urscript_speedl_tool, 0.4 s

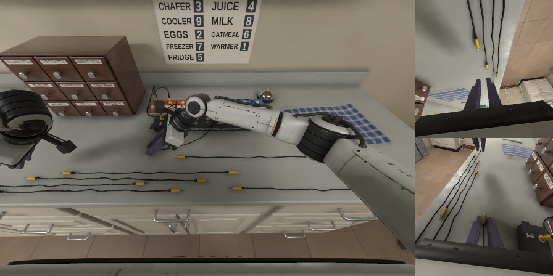R -206 434 310, -71 70 -7, -10 0 100, 17. L -535 365 221, -71 71 -1, 1 0 -100, 17. Base. Head 0 50. Camera 451, 0 77 64, 100 0 0

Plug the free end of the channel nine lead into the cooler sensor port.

speedl(in_tool([0.010, -0.003, -0.010, 0.00, -0.01, -0.02]), a=5) # right
rq_move(254) # right
speedl(in_tool([0.000, 0.000, 0.000, 0.00, 0.00, 0.00]), a=5) # left
rq_move(222) # left
set_base([0.000, 0.000, 0.000])
set_head([0.00, 0.00])
